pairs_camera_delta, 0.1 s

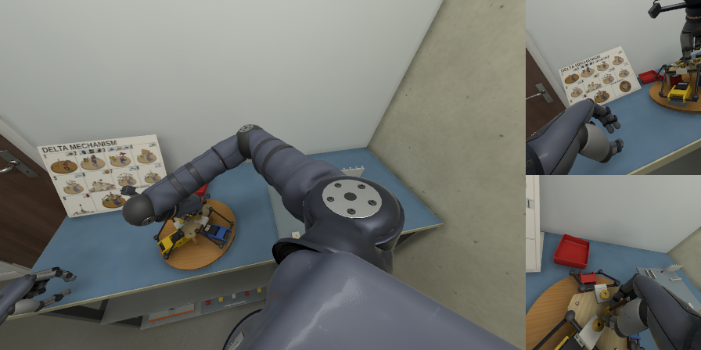R -253 137 614, -9 66 75, 51 -61 60, 5, tips 15 32 124, 16 60 125, 7 45 63, -10 43 56, -22 42 51. L -544 306 484, 27 34 90, 19 90 -40, 16, tips 15 -31 124, 24 -62 125, 6 -63 125, -10 -40 66, -21 -39 59. Base. Head -55 46. Camera 661, 0 -70 -72

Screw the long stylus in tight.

R: position x=+0 y=+0 z=+0 grip=+1 thumb thumb_x=+0 thumb_y=+0 thumb_z=+0 index index_x=+0 index_y=+1 index_z=+0 middle middle_x=+0 middle_y=+0 middle_z=+0 ring ring_x=+0 ring_y=-1 ring_z=+0 little little_x=+0 little_y=+0 little_z=+0 | L: position x=+0 y=+0 z=+0 grip=+1 thumb thumb_x=+0 thumb_y=+0 thumb_z=+0 index index_x=+0 index_y=-1 index_z=+0 ring ring_x=+0 ring_y=+0 ring_z=+0 little little_x=+0 little_y=+0 little_z=+0 | base forward=+0 left=+0 turn_left=+0.0
